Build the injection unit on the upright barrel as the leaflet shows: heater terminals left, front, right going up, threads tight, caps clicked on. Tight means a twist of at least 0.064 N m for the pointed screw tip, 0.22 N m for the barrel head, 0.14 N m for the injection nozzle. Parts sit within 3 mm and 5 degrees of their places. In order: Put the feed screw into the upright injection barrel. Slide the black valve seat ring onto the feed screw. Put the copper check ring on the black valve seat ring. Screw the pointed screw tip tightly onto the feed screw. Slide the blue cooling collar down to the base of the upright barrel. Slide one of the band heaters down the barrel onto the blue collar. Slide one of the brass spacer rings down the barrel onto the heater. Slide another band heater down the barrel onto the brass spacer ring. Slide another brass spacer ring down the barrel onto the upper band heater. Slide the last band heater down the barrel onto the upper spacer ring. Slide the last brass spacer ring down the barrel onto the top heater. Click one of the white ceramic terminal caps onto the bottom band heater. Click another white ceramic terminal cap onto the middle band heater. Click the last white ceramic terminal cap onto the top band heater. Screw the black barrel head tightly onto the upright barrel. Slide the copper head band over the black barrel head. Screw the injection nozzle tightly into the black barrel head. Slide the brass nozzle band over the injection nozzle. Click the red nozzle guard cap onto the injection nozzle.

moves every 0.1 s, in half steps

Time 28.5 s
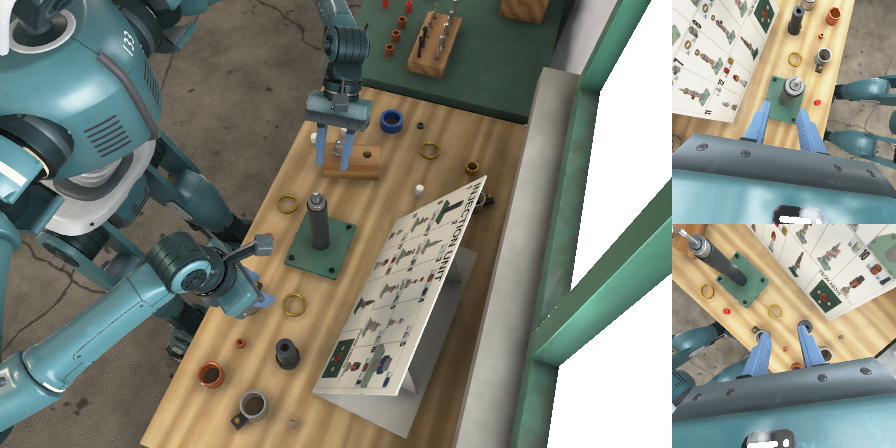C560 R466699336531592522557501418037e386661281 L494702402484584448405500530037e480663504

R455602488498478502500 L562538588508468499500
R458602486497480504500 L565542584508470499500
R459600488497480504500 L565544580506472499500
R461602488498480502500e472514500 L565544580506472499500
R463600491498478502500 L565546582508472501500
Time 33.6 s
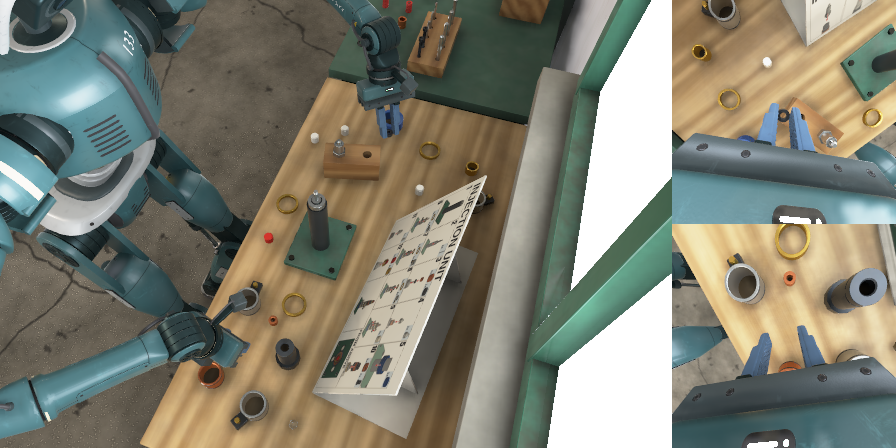C560 R447748332518594527583501444037e375672282 L523724438511594467404501471017e472663515

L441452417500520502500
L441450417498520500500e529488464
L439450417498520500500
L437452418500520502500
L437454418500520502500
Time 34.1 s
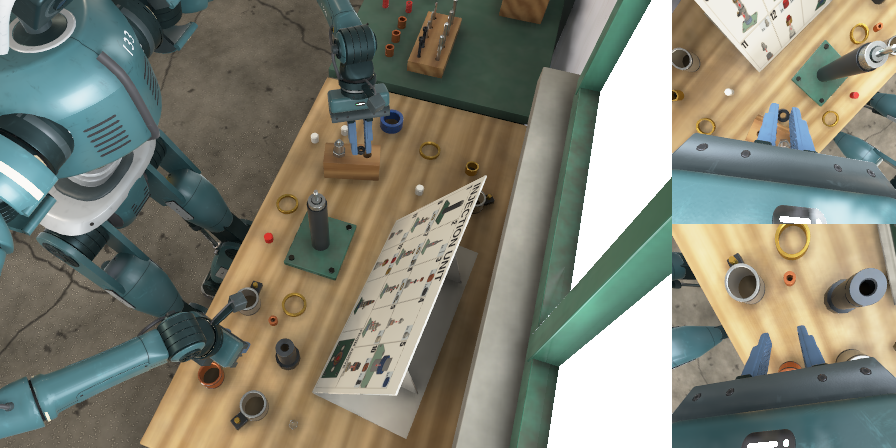C560 R447748332518595527583501444037e375672282 L507711416504594466401500488017e480661505

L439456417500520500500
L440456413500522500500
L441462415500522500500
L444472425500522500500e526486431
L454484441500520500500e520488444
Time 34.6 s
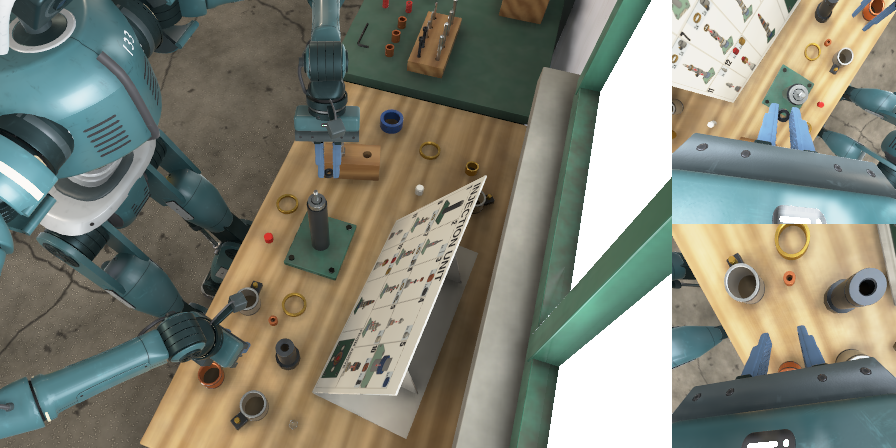C560 R447748331518594527583501444037e375671282 L492701396498594466400500506017e488658487

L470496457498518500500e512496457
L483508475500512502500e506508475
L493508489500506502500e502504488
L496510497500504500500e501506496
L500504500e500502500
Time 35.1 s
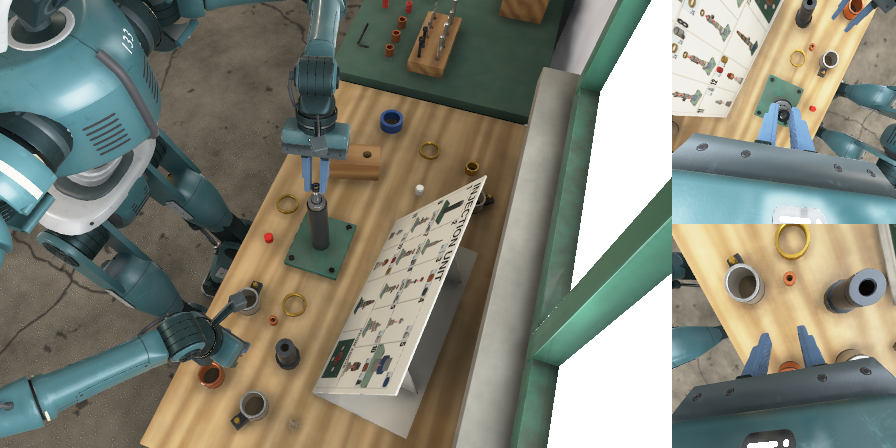C560 R447748332518594527583501444037e375671282 L486702388493594466402500518017e490659481

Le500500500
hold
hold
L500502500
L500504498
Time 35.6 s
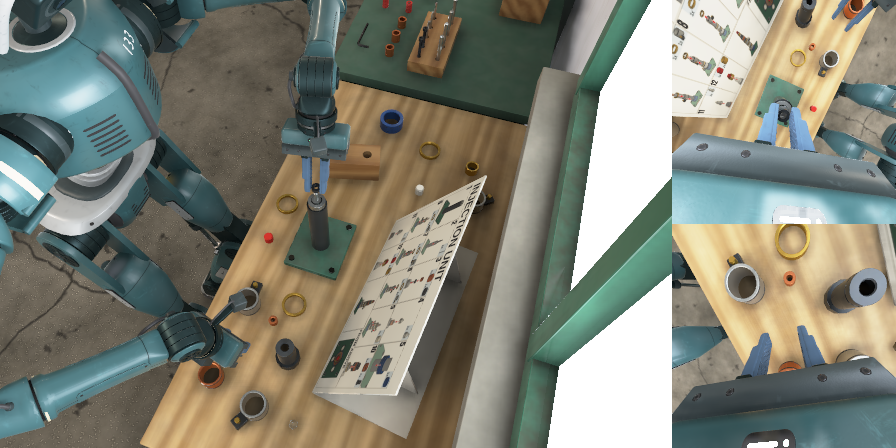C560 R447748331518594527583501444037e375671282 L486702388494594466402500518017e490659481

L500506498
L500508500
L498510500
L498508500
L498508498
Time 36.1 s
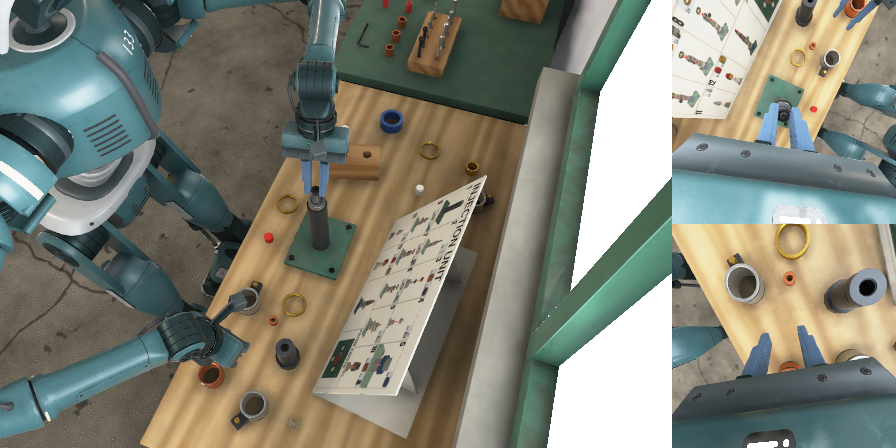C560 R447748332518594527583501444037e375671282 L486704388494594466402500518017e490660481

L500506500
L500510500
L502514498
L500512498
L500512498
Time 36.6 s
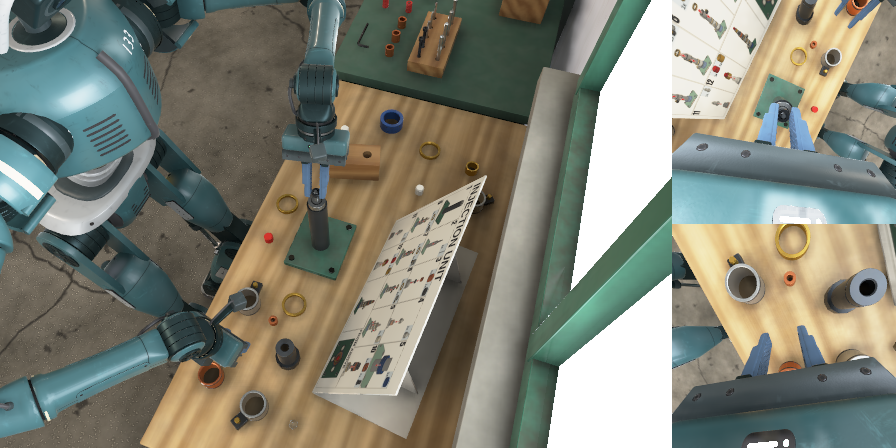C560 R447748332518594527583501444037e375671282 L486706388494594466402500518017e490661481

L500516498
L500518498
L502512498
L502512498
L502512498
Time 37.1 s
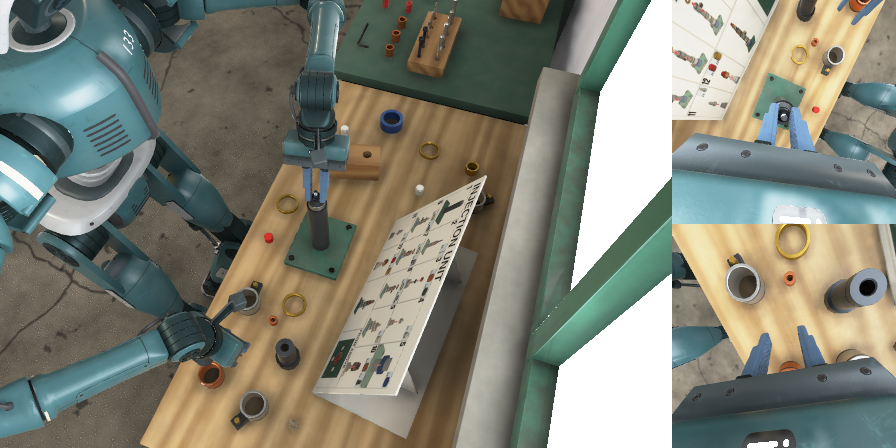C560 R447748332518594527583501444037e375671282 L486709388493594467402500518017e490662481

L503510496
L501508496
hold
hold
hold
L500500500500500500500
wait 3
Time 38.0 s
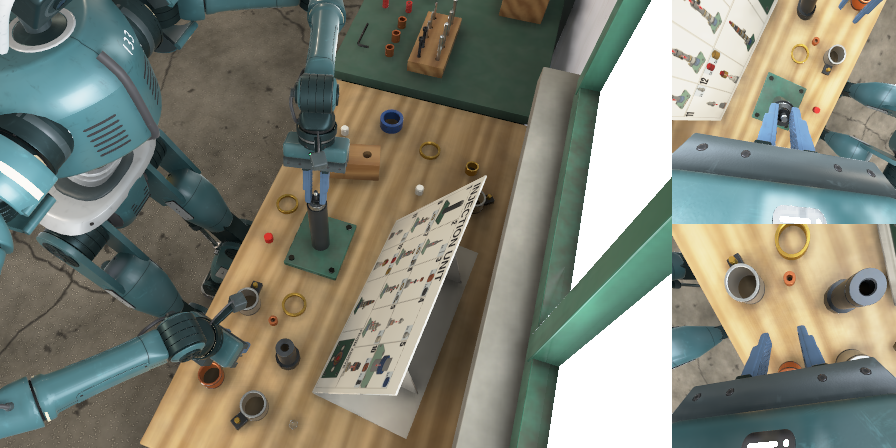C560 R447748331518594527583501444037e375671282 L486711388493594467402500518017e490663481

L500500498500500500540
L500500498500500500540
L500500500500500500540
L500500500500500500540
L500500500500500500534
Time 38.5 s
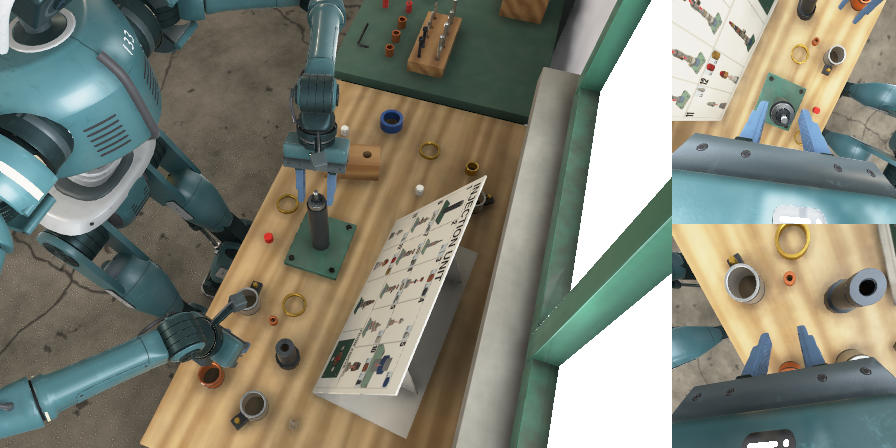C560 R447748331518594527583501444037e375671282 L486711388493594467402500518048e490663481

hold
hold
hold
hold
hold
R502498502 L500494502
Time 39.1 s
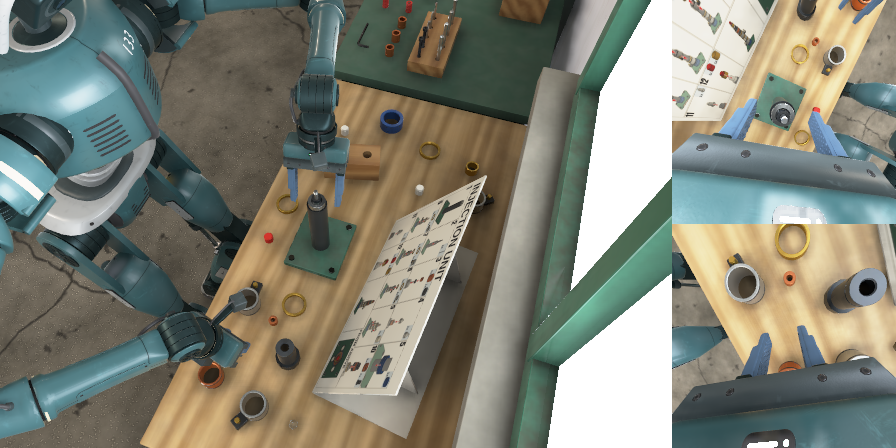C560 R447748331518594527583501444037e375671282 L486711388493594467402499518073e490663481

R507494505500504500500 L501482506498500500500
R518492513500510500500 L503466510498498500500
R534496529500514500500 L507456521496494501500
R547500541500518500500 L517458539492486501500
R550500546500518500500 L529482567488478500500
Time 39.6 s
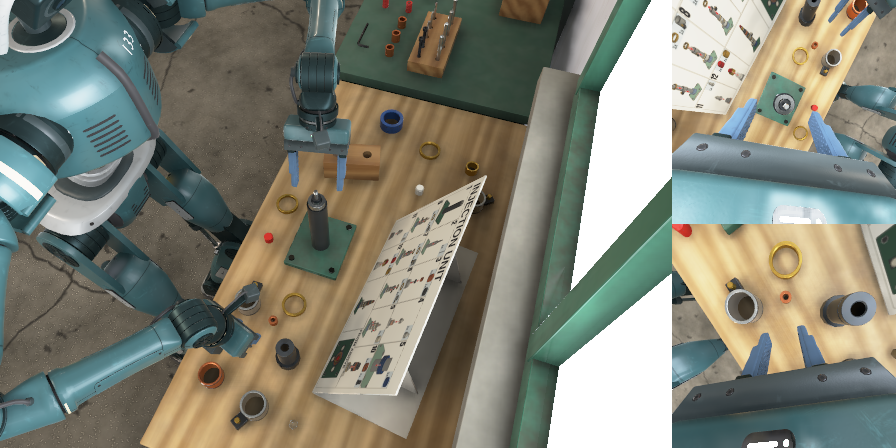C560 R453747337520595526577501437037e382675283 L488702393495593463401500513073e488660487

R545500541500516500500 L538506588486476502500
R534502531500512500500 L541522593486476502500
R523506520500510500500 L541530593486476500500
R513506510 L540536591488478498500
L541542593488478498500
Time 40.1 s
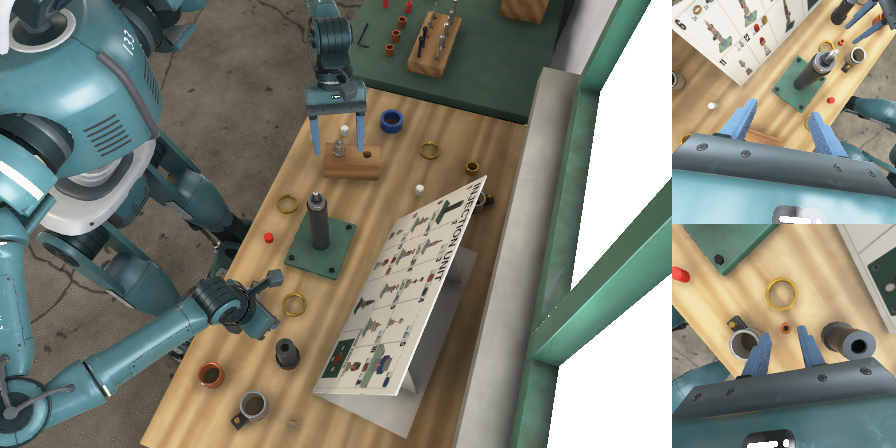C560 R461748344522595524570501429037e391679286 L498708417504587451400500491073e473662514

R502500502500502498500 L541546593488478498500
L539550596488478498500
R500500500500500500500 L537550594488480496500
L538548590488480496500
L540548589488480496500
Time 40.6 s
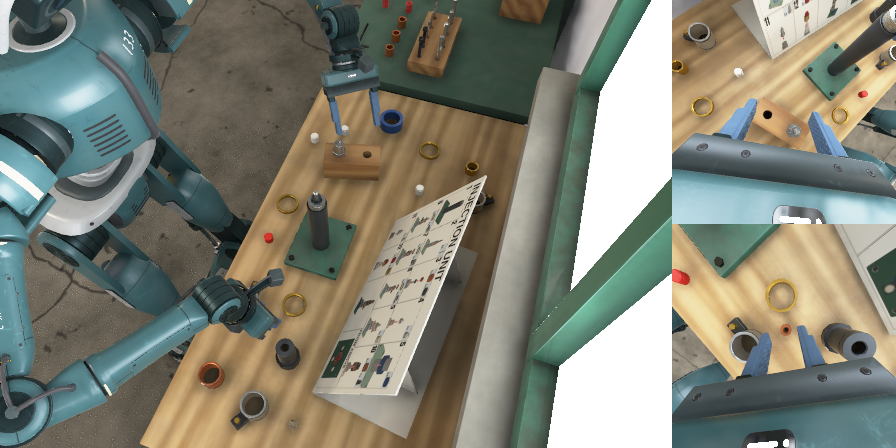C560 R462748344523594523570501428037e391679286 L507719439515582444403500474073e455659530

L542546587488478496500
L543548583489478494500
L544554587489478494500
L544556589489478494500
L544554587489478494500
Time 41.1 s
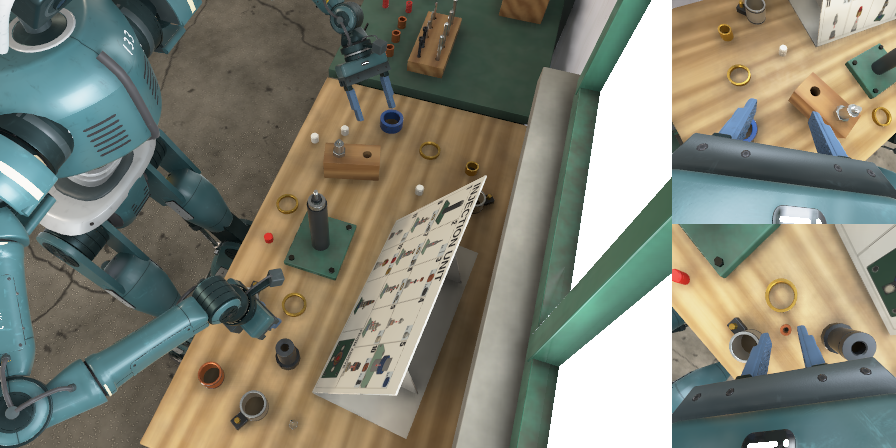C560 R462748344523594524570501428037e391679286 L520734464531574440411500454073e449657533

L538550574491480493500
L532544557491480493500
L523534536493484495500
L515524520497488495500
L511516508498492498500
